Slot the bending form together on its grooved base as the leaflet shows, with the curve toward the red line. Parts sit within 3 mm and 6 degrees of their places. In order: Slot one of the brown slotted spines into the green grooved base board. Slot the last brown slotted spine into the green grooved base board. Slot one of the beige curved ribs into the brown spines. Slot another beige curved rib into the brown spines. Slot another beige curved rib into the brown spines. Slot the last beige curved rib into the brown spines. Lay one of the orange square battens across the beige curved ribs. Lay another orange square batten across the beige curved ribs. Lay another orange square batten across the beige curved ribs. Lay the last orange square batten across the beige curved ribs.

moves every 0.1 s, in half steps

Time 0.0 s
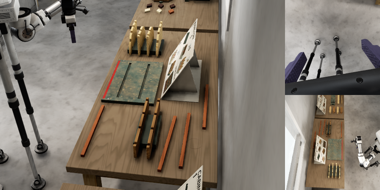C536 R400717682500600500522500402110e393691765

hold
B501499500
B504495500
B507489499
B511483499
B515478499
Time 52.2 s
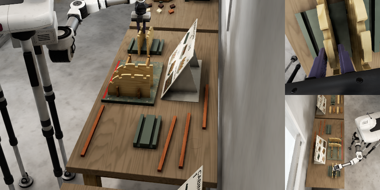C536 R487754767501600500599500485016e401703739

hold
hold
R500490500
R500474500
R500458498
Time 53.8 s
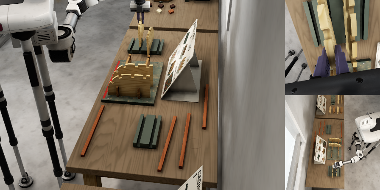C536 R486735759501600501600499496012e400693737

R496472436498462500500
R496484438498462500500
R496488438498462500500
R496492436500462500500
R496494436500462500500
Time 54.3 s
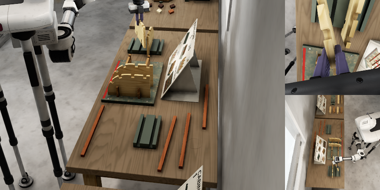C536 R485730743500600501595499530012e396687735

R496496436500462500500
R498496438498462500500
R496498440498462500500e498496498
R496498440500462500500e500504502
R494500440500462500500
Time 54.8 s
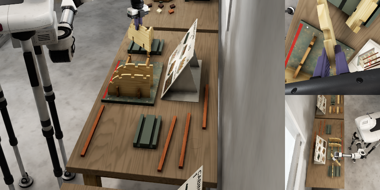C536 R484730727500600501580499560012e395684734

R496498438500462500500e504500500
R496498436500462500500e508508503
R496498436498464500500
R494498436498462500500e508496497
R494500436500462500500e512506501
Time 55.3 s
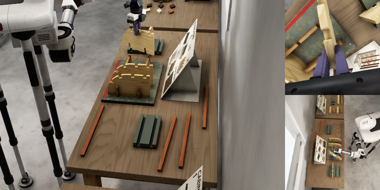C536 R483729712500600501558500581012e396684734

R494502438500462500500e514502499
R494502438500462500500e514492495
R492502430500462500500e520500499
R493504422500464500500e528502498
R497510418498472500500e536506498
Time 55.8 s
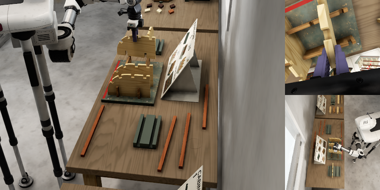C536 R481730693500600501524499597012e401684733

R497516420498480500500e542516499
R497518446e532522504
R498516476e516516503
R500510496500500500500e504506502
hold
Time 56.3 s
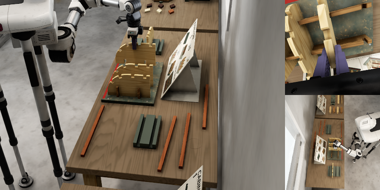C536 R480734681499600500516500599012e407687734

hold
hold
R500502502
R500504502
R500506502
R500506500
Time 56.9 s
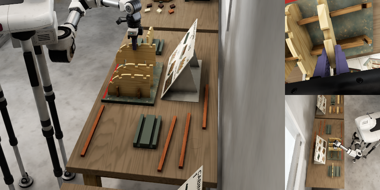C536 R480735682499600501516500599012e407688734

R500506500
R500506500
R500510500
R500512500
R500518500
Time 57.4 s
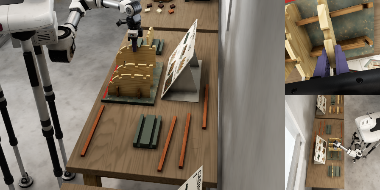C536 R480738682499600501516500599012e407689734

R500524500
R500526502
R500524502
R500518502
R500516500
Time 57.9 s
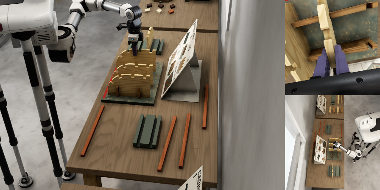C536 R480744682499600500515500599012e408692735

R500522500
R502528500
R502528500
R500524500500500498500
R500520500
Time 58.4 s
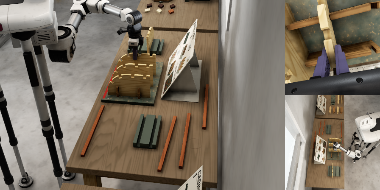C536 R480751682499600501516500599012e408694736

R500514502
hold
hold
R502506500500498500518
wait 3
R502506502500500500500
hold
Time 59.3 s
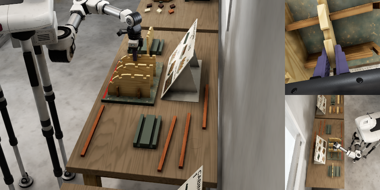C536 R480752682499600500515500599012e408695736

hold
hold
hold
R498498498
hold
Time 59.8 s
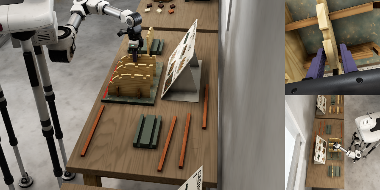C536 R480753682499600500515500599030e408695736

R500500500
hold
hold
R500478500500500500508
R500452502
R501430510500502500500
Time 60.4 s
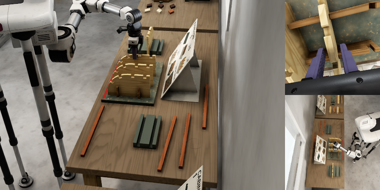C536 R480746682500600500515500599037e408693736

R506424524500506500500
R511440549500518500500
R515464571500530500500
R517484577500538500500
R516494569500538500500
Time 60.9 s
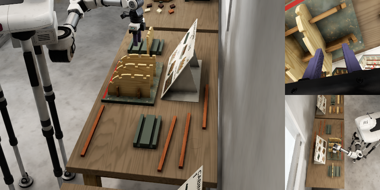C536 R484735697500600500537500593038e404692736

R514500563500538500500
R514502563502540500500e492506503
R512502563502540500500e488492499
R512502561502538500500e492498501
R514504559500538500500e498512504
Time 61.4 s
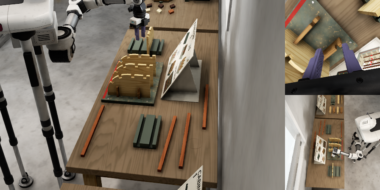C536 R487735713500600500566500575038e402694737

R516508557500540500500
R516508557500540500500
R514508557502540500500e502500500
R514506559502538500500e500486496
R514506559502538500500e504494498
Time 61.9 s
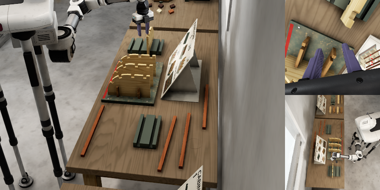C536 R491737728500600501588500547038e403696737

R516506559500540500500e510510501
R516508559500540500500e512512501
R514506559500538500500
R514504559500538500500
R516504561500540500500
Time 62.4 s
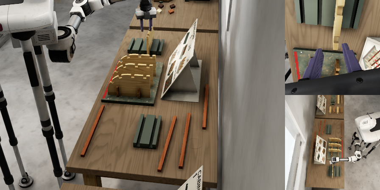C536 R495738742500600500598500517038e407699737

R516508565502540498500
R517510573502538498500
R517508583502534500500
R517506575500524500500
R514506559500512500500
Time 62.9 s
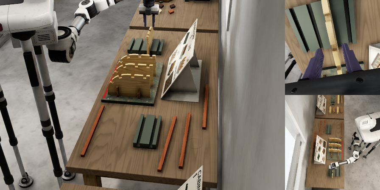C536 R500741762500600499599500486038e414701736

R508504532502504500500
hold
hold
hold
R500522502
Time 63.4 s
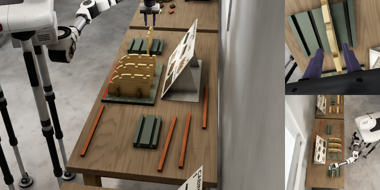C536 R500741764500600501599500485038e417701735

R502544502
R502558500
R502554500500500500492
R500540500
R500524500
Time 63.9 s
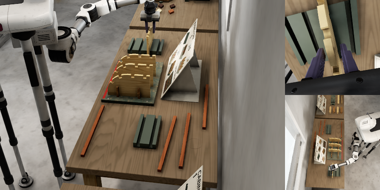C536 R501753765500600501599500485030e415707737

R500510500
hold
hold
R500500500500500500470
hold
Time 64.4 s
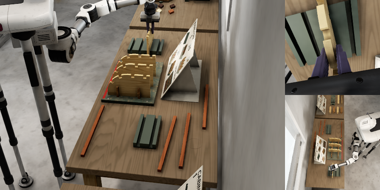C536 R501754765500600501599500485012e415708737

hold
hold
R500492500
R500476500
R500458500
R500448500
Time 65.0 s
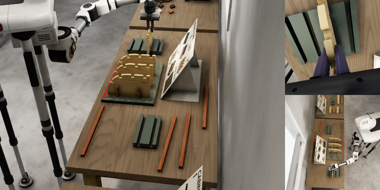C536 R501750765500600501599500485012e416706737

R502456500
R502476500
hold
hold
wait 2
R495484482500494500500
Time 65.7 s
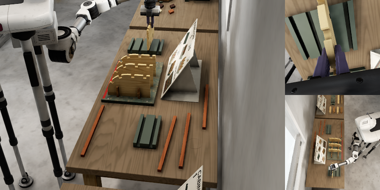C536 R501744765500600501599500485012e417703736

R490472465500488500500
R487468453500478500500
R485474451498468500500
R487482451498462500500
R487488455500460500500
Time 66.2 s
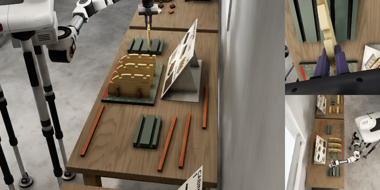C536 R498739755500600501600500503012e411699737

R489490457500460500500
R489490457500460500500
R487490457498460500500
R487490457498462500500
R487492457500462500500
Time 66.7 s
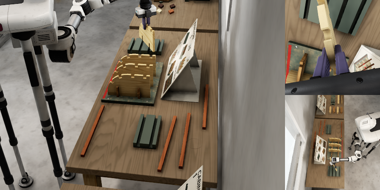C536 R495736743500600501591500542012e406696737

R487492457500460500500
R487490457500460500500
R487488459500460500500
R487490461500462500500
R487492461498462500500
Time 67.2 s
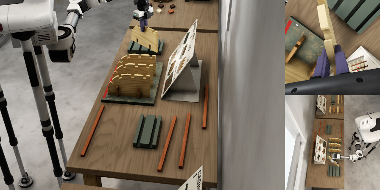C536 R491734732500600501571499571012e402693736

R487494459498460500500
R487494459500460500500
R487494457500460500500
R487494457500462500500
R487494453500462500500
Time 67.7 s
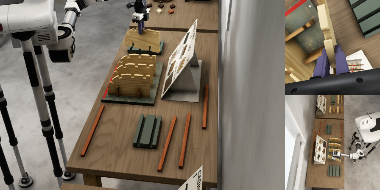C536 R488733721499600501542500591012e400688735

R485494451500462500500
R482498441500466500500
R482504437500472500500
R487512455498482500500
R495514478
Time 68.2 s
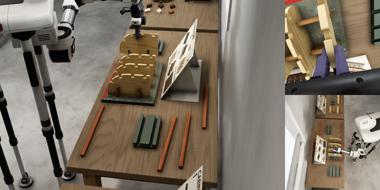C536 R484733707499600501516499599012e398683733

R498512494
hold
hold
hold
R502500502
R504502502502500500500
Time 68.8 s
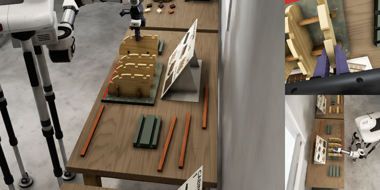C536 R483735707499600500515500599012e398684734

R504504500
R502504500
R500504500
R500504500
R500506500
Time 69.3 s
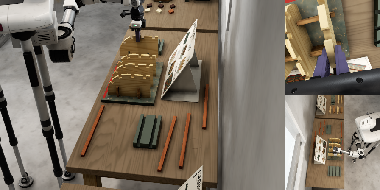C536 R484737707499600501515499599012e398684734

R500510500
R500518500
R498524500
R500524500
R500522502
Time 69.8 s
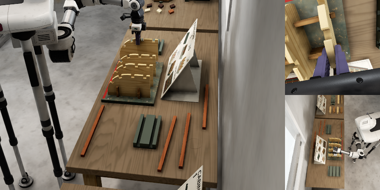C536 R484741707499600501515499599012e398686735

R500520500
R500518500
R500522500
R500528502
R500530502
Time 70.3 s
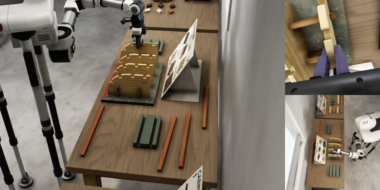C536 R484748707499600501515500599012e399689736

R500526500
R500520500
R502514502
hold
R502506502
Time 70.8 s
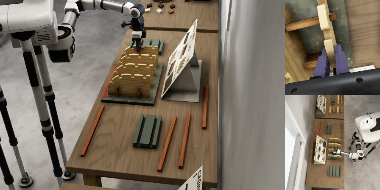C536 R484752707499600500515500599012e399691736

hold
hold
R502506500500500500518
hold
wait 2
R500502500
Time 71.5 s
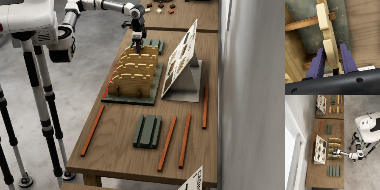C536 R484753707499600500515500599030e399691736

hold
hold
hold
R498476500
R500450496500500500503
R501434480e506484494
